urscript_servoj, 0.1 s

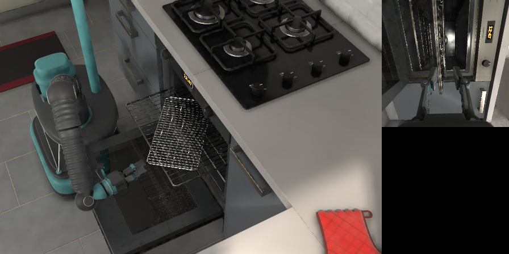R joints 10 44 89 76 105 -45, 635 117 572, -17 98 0, 0 0 100, 35. Torso joints 76. Camera 1669 -195 2032, -58 29 -76, 46 89 -1
servoj([0.1797, 0.7705, 1.5549, 1.3221, 1.8254, -0.7845])
rq_move(161)
set_torso([0.076])

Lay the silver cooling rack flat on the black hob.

servoj([0.1746, 0.7675, 1.5614, 1.3250, 1.8209, -0.7870])
rq_move(174)
